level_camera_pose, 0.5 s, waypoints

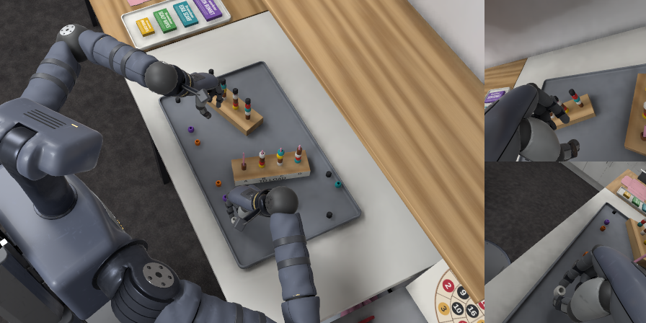R -24 1246 593, -15 98 -11, -62 0 79, 3, tips 15 35 125, 16 61 126, 7 43 70, -10 40 62, -21 39 56. L -81 1102 835, 15 98 -10, -59 1 -81, 14, tips 15 -26 124, 15 -68 126, 7 -43 74, -10 -40 66, -22 -39 59. Camera 1301, 0 85 52, 100 1 0
R494811398485598489438500579003t500500500i500500500m500500500r500500500l500500500 L480776459515598490441501419014t500500500i500500500m500500500r500500500l500500500

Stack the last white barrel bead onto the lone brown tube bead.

R498795421484598490438498579000t501506499i501495499m500500499r500501499l500501499 Li500501500m500500499
